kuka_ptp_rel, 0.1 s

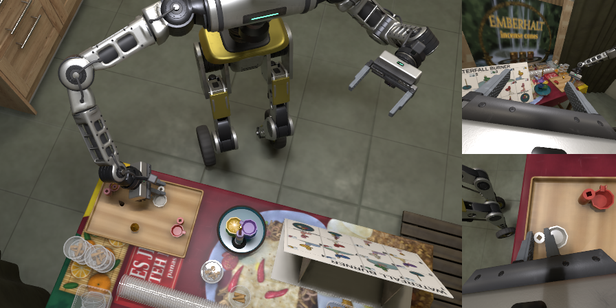R joints 70 76 -113 83 -45 45 -102, 363 -391 754, 11 52 -85, 98 -21 -1, 21. L joints 6 41 21 130 -78 65 -36, 398 200 1128, 52 -84 -13, -85 -51 -13, 110. Torso joints 413. Camera 821 -287 2070, -36 10 -93, 26 97 0

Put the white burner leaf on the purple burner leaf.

R: PTP_REL {A1 0.92, A2 0.81, A3 0.07, A4 1.01, A5 -1.02, A6 0.54, A7 1.10}
R: GRIP(0.4)
L: PTP_REL {A1 -0.05, A2 -0.02, A3 0.06, A4 0.01, A5 0.03, A6 0.01, A7 -0.03}
